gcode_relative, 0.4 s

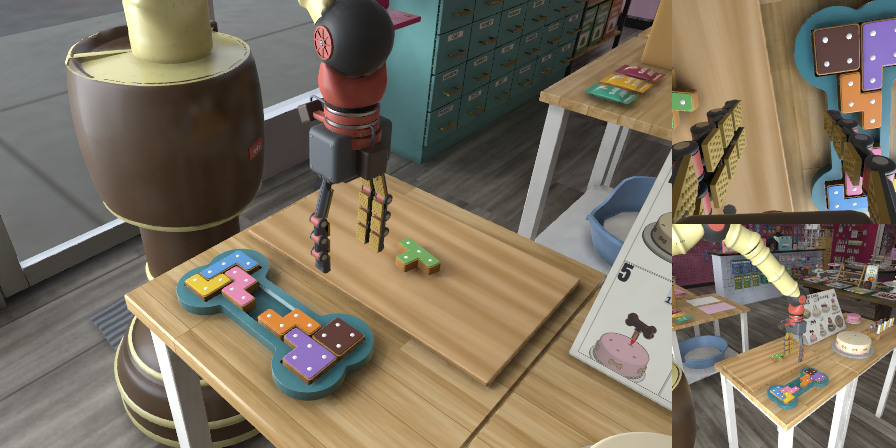R 537 -397 108, 0 -1 -100, -50 -87 1, 72. Camera 713 -966 569, -26 77 -58, 94 33 1

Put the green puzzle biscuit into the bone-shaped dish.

G91 G1 X34.4 Y54.9 Z-4.6 A0.0 B0.0 C-3.2 S72.1
